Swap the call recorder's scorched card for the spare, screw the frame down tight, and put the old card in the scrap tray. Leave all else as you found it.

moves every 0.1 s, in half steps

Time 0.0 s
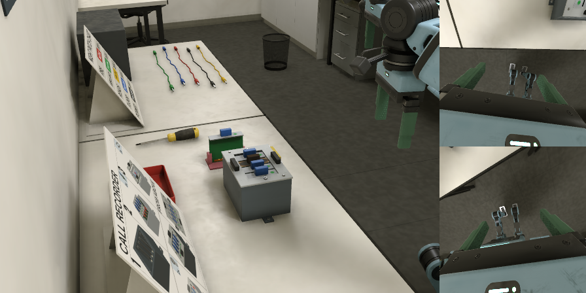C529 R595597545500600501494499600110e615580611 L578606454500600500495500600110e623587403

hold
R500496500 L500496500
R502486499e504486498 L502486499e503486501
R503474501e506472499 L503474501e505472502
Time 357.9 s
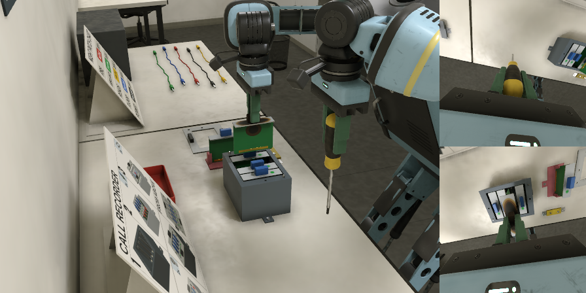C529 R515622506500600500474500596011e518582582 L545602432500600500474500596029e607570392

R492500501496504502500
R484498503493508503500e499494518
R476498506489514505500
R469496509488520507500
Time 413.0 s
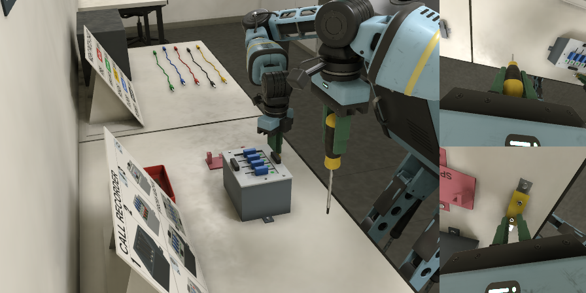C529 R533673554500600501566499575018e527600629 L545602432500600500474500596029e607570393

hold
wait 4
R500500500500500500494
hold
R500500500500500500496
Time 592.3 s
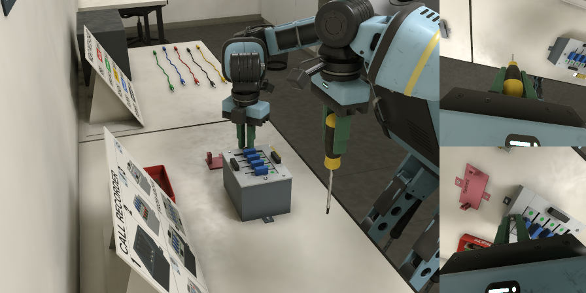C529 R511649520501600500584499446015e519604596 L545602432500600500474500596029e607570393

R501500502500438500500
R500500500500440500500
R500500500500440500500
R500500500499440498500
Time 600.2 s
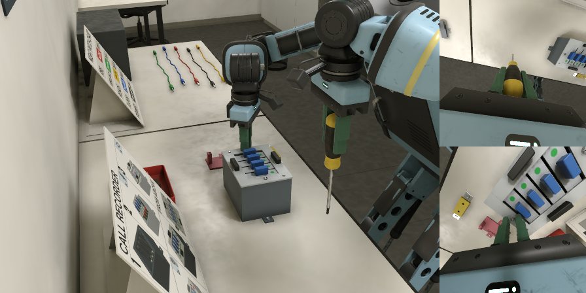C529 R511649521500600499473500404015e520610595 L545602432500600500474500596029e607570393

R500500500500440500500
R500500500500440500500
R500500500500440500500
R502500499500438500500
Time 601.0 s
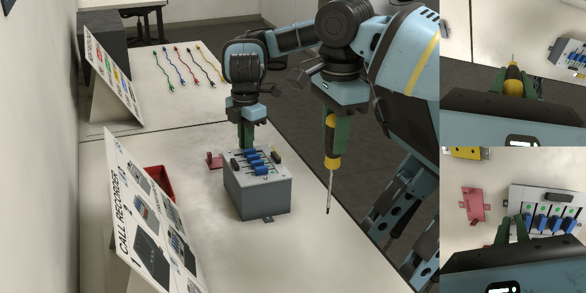C529 R511649521501600499561499421015e519607596 L545602432500600500474500596029e607570393

R500498500500440500500
R500500500500440500500
R500502500500440500500
R500500500500440500500
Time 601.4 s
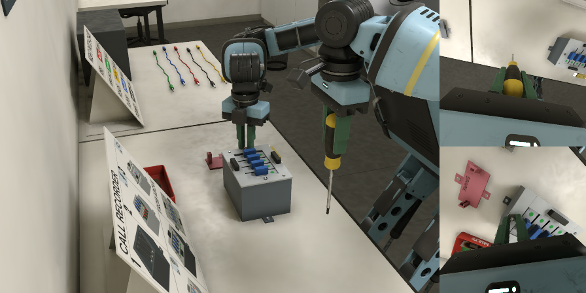C529 R511649520501600500590499456015e519605596 L545602432500600500474500596029e607570393

R500500500500438500500
R500500500500438500500
R500500500500440500500
R500500500500440500500
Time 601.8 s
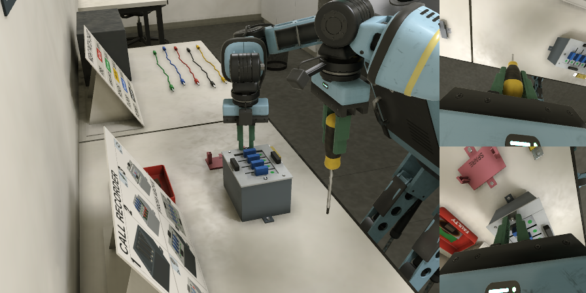C529 R511649520501600500600499502015e519604596 L545602432500600500474500596029e607570393

R501500502500440500500
R499500503500440500500
R498500501500440500500
R500500500500454500500
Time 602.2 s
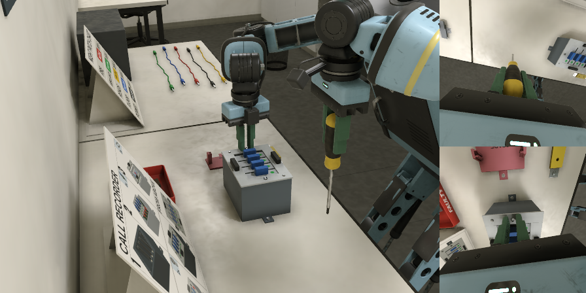C529 R510649520501600501591499541015e518602597 L545602432500600500474500596029e607570393

R502500499500478500500
hold
hold
hold
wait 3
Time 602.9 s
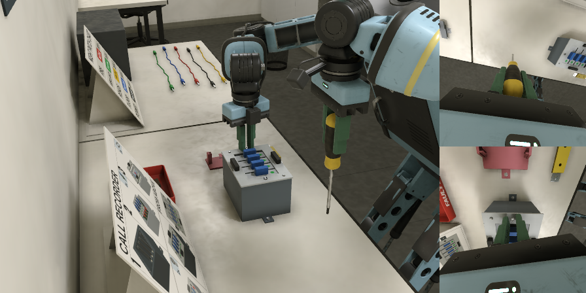C529 R511649520501600501587499550015e518602597 L545602432500600500474500596029e607570393

R500500500500500500497
hold
R500500500500500500497
hold
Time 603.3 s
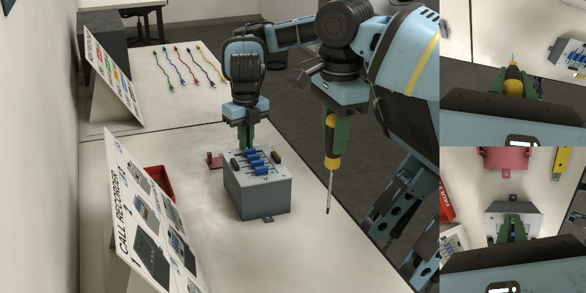C529 R511649520501600501587499550008e518602597 L545602432500600500474500596029e607570392

R500500500500500500497
hold
hold
hold
hold
R500500500
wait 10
R500500500500518500500
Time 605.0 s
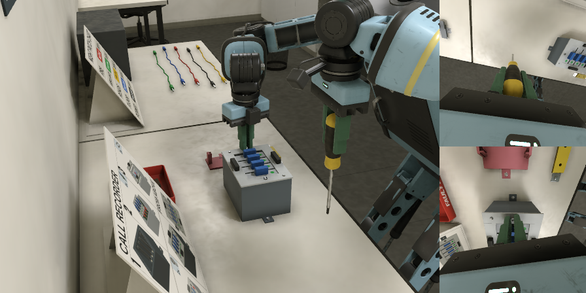C529 R511649520501600501587499550008e518602597 L545602432500600500474500596029e607570393

R500500500500550500500
R500500500500570500500
R500500500500576500500
R500500500500578500500
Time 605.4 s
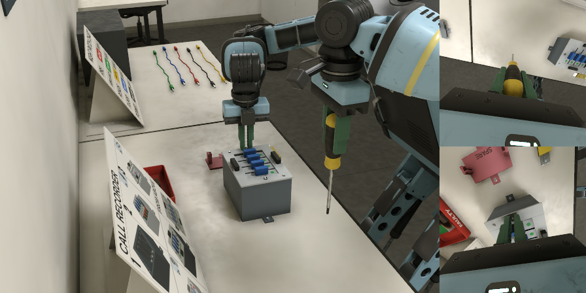C529 R511649520501600501599499513008e519603596 L545602432500600500474500596029e607570392

R500500500500578500500
R500500500500578500500
R500500500500578500500
R500500500500578500500
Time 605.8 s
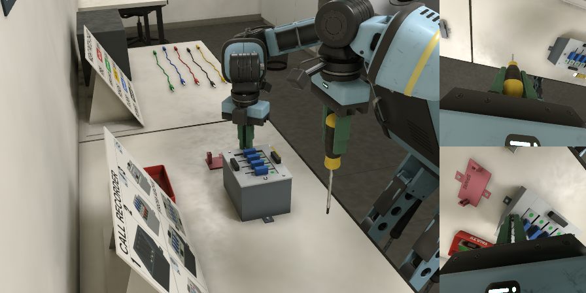C529 R511649521501600500585499448008e519606596 L545602432500600500474500596029e607570392

R500500500500578500500
R500500500500578500500
R500500500500578500500
R500500500500578500500
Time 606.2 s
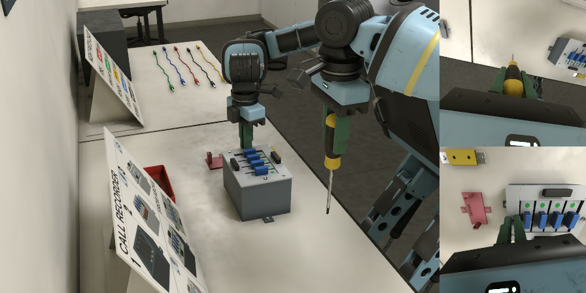C529 R511649521501600499541499409008e520608596 L545602432500600500474500596029e607570392

R500500500500578500500
R500500500500578500500
R500500500500578500500
R500500500500578500500
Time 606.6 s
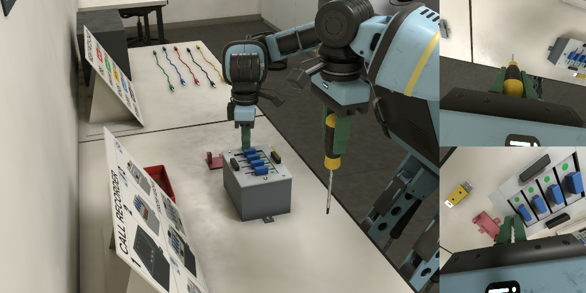C529 R511649521501600499490499401008e521611596 L545602432500600500474500596029e607570393

R500500500500578500500
R500500500502578499500
R500500500502578499500
R500500500500578500500
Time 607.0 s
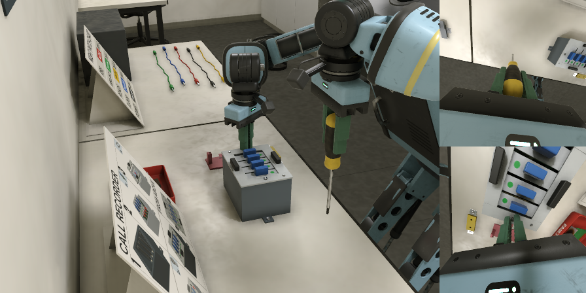C529 R511649520500600499430500429008e521613594 L545602432500600500474500596029e607570393

R500500500500560500500
R500500500500528500500
hold
hold
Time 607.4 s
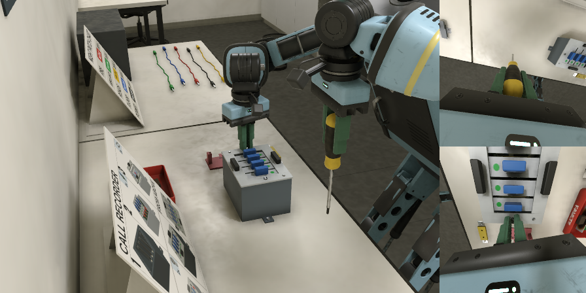C529 R511649520500600499413499450008e522615594 L545602432500600500474500596029e607570393

R500500500500500500507
hold
hold
hold
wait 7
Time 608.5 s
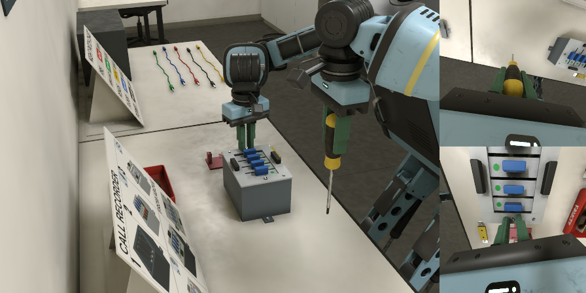C529 R511649520500600499413499450015e522615594 L545602432500600500474500596029e607570393

R500500500500486500500
R500500500500462500500
R500500500500446500500
R500500500500440500500
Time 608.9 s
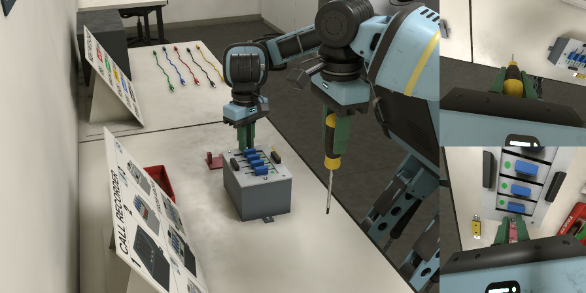C529 R511649520500600499428500431015e521614594 L545602432500600500474500596029e607570393

R498500501500438500500
R498500501500438500500
R500500500500440500500
R501500502500440500500
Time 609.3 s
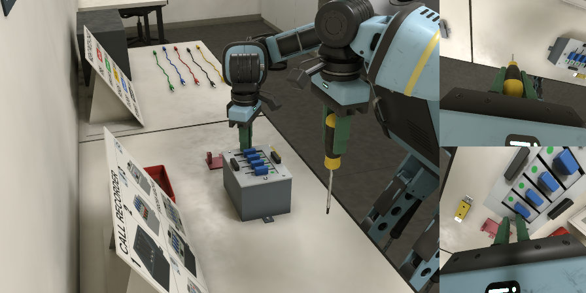C529 R511649520500600499462500408015e521611595 L545602432500600500474500596029e607570393

R501498502500440500500
R500498500500440500500
R502500499500440500500
R500500500500440500500
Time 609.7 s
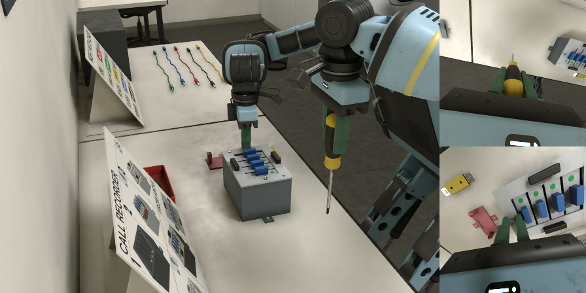C529 R511649521501600500513500401015e520609595 L545602432500600500474500596029e607570393

R500500500498440501500
R500500500499440498500
R500500500499440498500
R499500498500440500500
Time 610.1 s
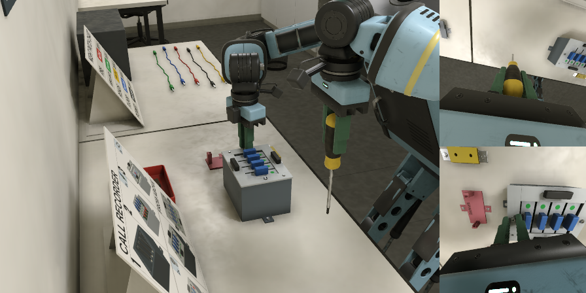C529 R511649521501600500556499417015e520607596 L545602432500600500474500596029e607570393

R500500500500440500500
R502500499500440500500
R500500500500438500500
R500500500500438500500
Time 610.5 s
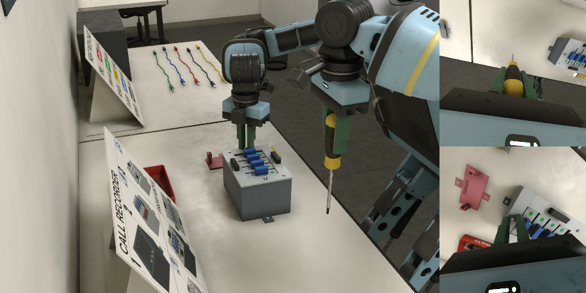C529 R511649520501600500584499446015e519606596 L545602432500600500474500596029e607570393

R500500500498440501500
R500500500498440501500
R498500501500440500500
R498500501500440500500
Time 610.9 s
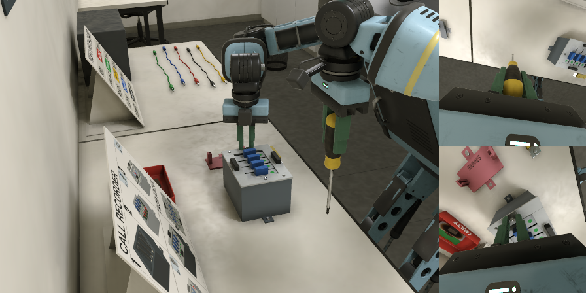C529 R511649520501600500600499496015e519604596 L545602432500600500474500596029e607570393

R500500500500440500500
R500500500500440500500
R500500500500440500500
R501500502500454500500
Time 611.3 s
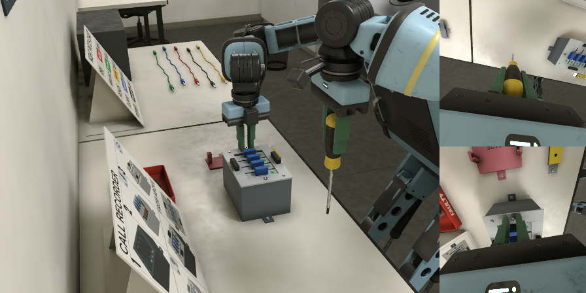C529 R510649520500600500591499541015e519603597 L545602432500600500474500596029e607570393

R501498502500478500500
R500498500500494500500
hold
hold
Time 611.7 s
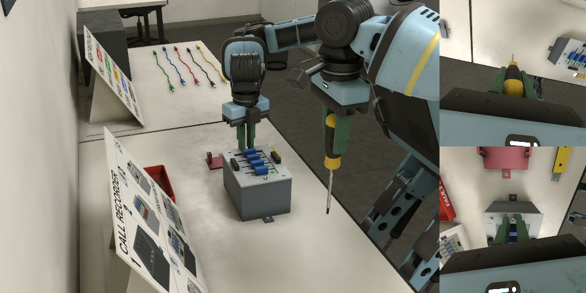C529 R511649520500600501587499550015e519602597 L545602432500600500474500596029e607570393

hold
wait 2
R500500500500500500497
hold
R500500500500500500497
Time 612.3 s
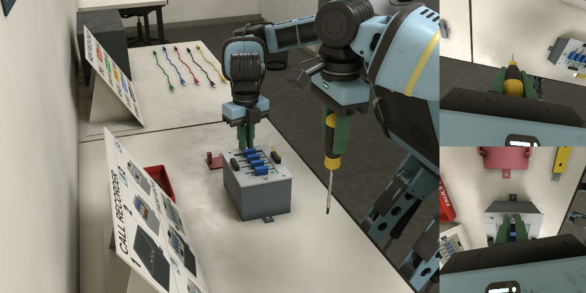C529 R510649520500600501587499550008e518602597 L545602432500600500474500596029e607570393

hold
R500500500500500500497
hold
hold
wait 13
